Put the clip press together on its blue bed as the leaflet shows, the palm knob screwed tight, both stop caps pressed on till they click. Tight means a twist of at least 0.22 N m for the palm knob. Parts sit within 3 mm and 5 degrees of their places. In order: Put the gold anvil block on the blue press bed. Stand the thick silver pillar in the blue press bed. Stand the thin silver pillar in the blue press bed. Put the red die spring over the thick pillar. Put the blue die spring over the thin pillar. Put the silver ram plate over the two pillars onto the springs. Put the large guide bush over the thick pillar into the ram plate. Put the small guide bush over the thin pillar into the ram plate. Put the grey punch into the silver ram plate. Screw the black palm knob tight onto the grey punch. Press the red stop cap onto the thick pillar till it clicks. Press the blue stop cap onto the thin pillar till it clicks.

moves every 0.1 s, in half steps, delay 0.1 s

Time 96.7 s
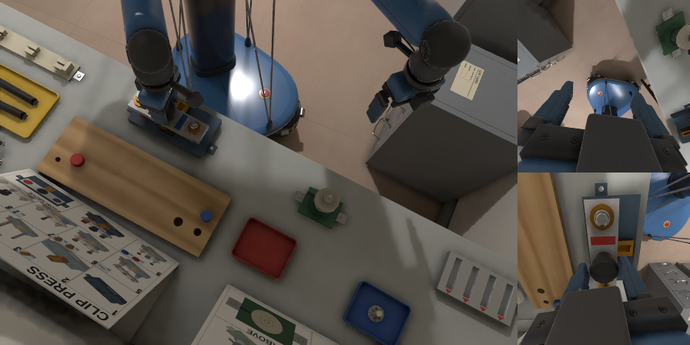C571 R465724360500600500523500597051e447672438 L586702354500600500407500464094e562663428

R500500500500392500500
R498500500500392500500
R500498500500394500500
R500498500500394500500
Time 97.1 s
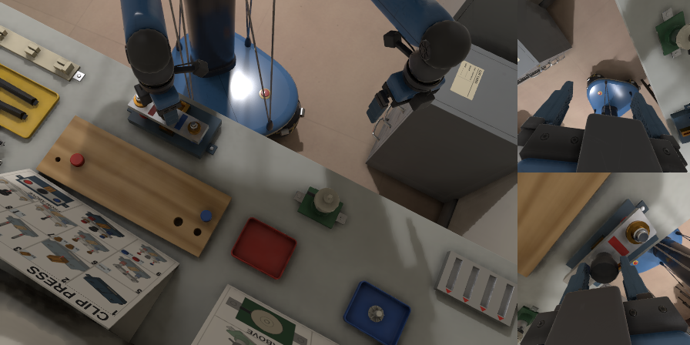C571 R465724360500600500444500583051e447672438 L586702354500600500407500464094e562663428

R500500500500394500500
R500500500500394500500
R500500500500392500500
R500500500500392500500
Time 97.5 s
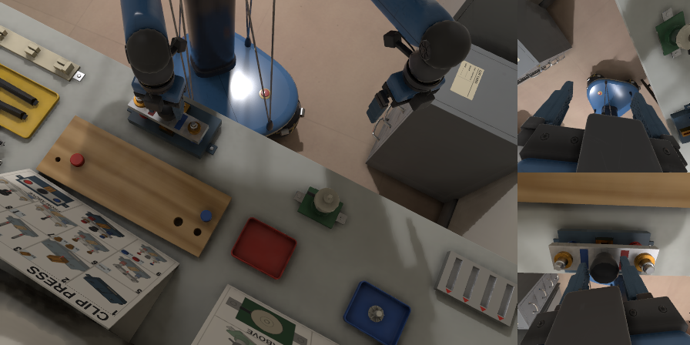C571 R465724360500600500401500516051e447672438 L586702354500600500407500464094e562663428

R500500500500394500500
R500498502500394500500
R500498502500394500500
R500500500500394500500
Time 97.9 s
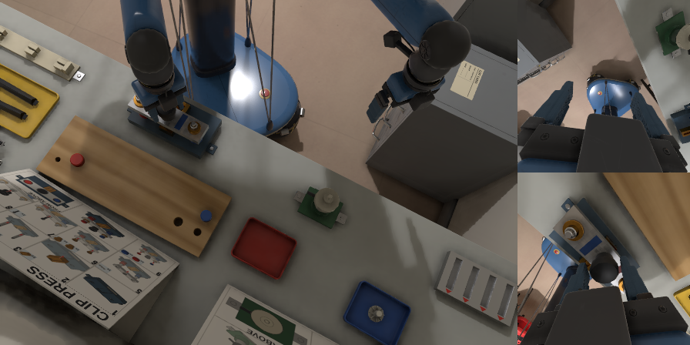C571 R465724360500600500421500438051e447672438 L586702354500600500407500464094e562663428

R498500500500394500500
R498500500500392500500
R500500500500392500500
R500500500498394500500
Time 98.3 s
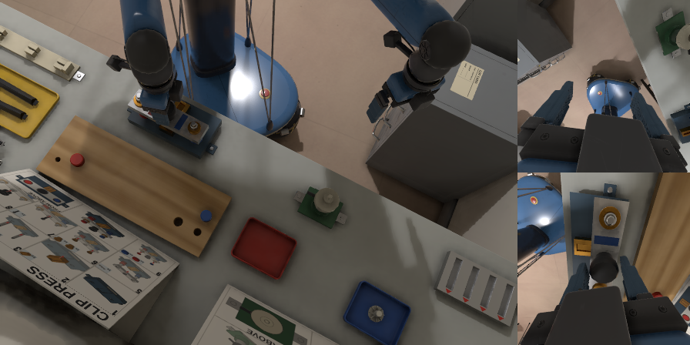C571 R465724360500600500502500400051e447672438 L586702354500600500407500464094e562663428

R500498500498394500500
R500498500500394500500
R500500500500394500500
R500500500500394500500
